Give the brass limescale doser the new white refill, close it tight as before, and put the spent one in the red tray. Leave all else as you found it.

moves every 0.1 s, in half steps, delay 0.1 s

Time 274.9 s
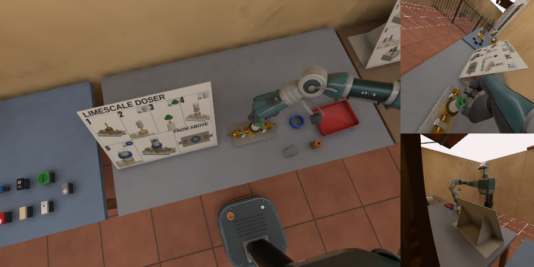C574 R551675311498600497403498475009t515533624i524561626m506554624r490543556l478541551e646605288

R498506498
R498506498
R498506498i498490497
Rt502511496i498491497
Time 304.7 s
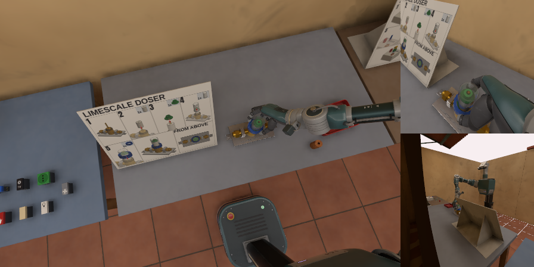C574 R551688310463590479451500587049t514514624i524578626m506578625r490543556l478541551e644593286

R499504494500540500500e530560501
R501504494500538498500e516556502
R499504494500538498500
R499504494500538500500
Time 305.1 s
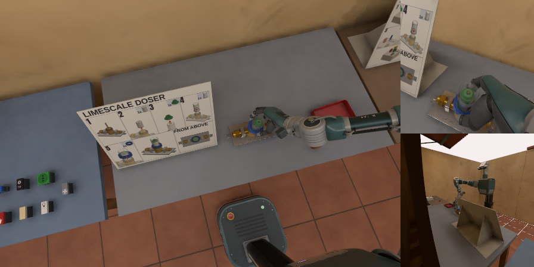C574 R552688310459591490476500597049t514514624i524578626m506578625r490543556l478541551e649603287

R499504494500538500500
R497504493500538500500
R497504491500538500500e470516513
R497504491500538500500e463510515
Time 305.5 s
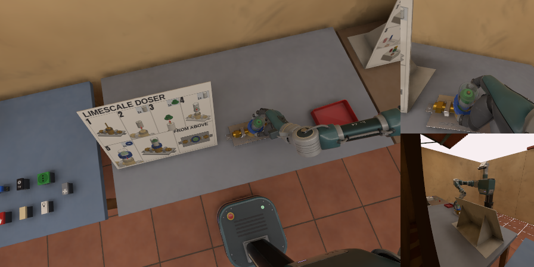C574 R552688310457590502503500600049t514514624i524578626m506578625r490543556l478541551e646608289

R497504493500538500500t505534492i498483496m500486497
R495502493498538500500
R495502493498538500500e466534511
R495502493500538498500
